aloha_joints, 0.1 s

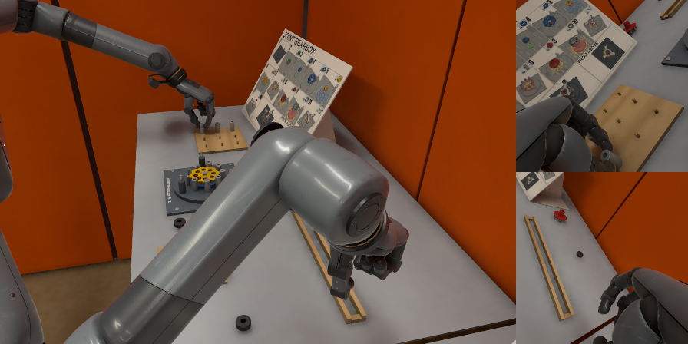R joints 0 37 25 120 54 -93 -12, 479 -441 162, 0 0 -100, 96 28 0, 15, tips 17 24 108, 26 68 109, 6 44 75, -13 40 67. L joints 49 80 -69 95 99 -28 -18, 612 349 40, 5 -3 -100, -81 58 -5, 1, tips 16 -33 123, 24 -58 124, 6 -44 72, -13 -40 64. Torso joints 647. Base. Camera 170 -708 559, 44 73 -52, 86 -51 0
[0.854, 1.390, -1.212, 1.650, 1.725, -0.485, -0.322, 0.01, 0.016, -0.033, 0.123, 0.024, -0.058, 0.124, 0.006, -0.044, 0.072, -0.013, -0.040, 0.064, -0.003, 0.654, 0.441, 2.101, 0.936, -1.615, -0.206, 0.16, 0.017, 0.024, 0.108, 0.026, 0.068, 0.109, 0.006, 0.044, 0.075, -0.013, 0.040, 0.067, 0.647, 0.000, 0.000, 0.000]

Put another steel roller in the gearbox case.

[0.865, 1.416, -1.203, 1.682, 1.718, -0.500, -0.298, 0.00, 0.018, -0.043, 0.120, 0.024, -0.050, 0.122, 0.006, -0.044, 0.069, -0.013, -0.040, 0.061, -0.004, 0.653, 0.442, 2.102, 0.936, -1.615, -0.206, 0.16, 0.017, 0.024, 0.108, 0.025, 0.067, 0.109, 0.006, 0.044, 0.074, -0.013, 0.040, 0.067, 0.647, 0.000, 0.000, 0.000]
